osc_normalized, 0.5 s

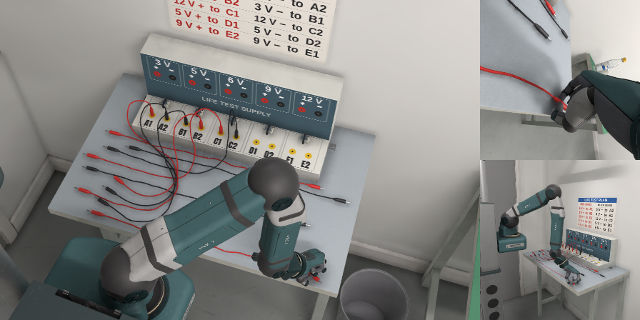R 346 -335 0, -14 -28 -95, 89 -45 0, 0, tips 18 38 105, 19 57 107, 7 43 65. Base. Camera -316 -374 1517, 52 20 -83, 36 -93 0

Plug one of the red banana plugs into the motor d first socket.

[0.169, 0.178, 0.444, 0.042, -0.184, -0.046, 1.00, -0.009, -0.048, 0.026, -0.011, 0.040, 0.027, 0.000, 0.006, -0.009, 0.000, 0.000, 0.000]
